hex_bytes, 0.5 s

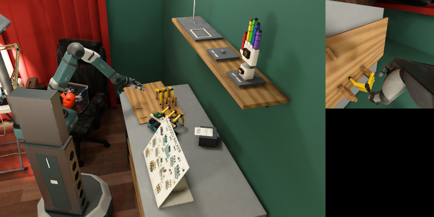R -144 1092 1792, 90 44 -8, -4 24 97, 34, tips 15 13 124, 16 81 125, 6 43 74. Base. Camera 1258, 0 58 81, 100 0 0

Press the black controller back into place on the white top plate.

7FD8047F97FF7F8801A5D8008008008008008008008008000E27C08E8
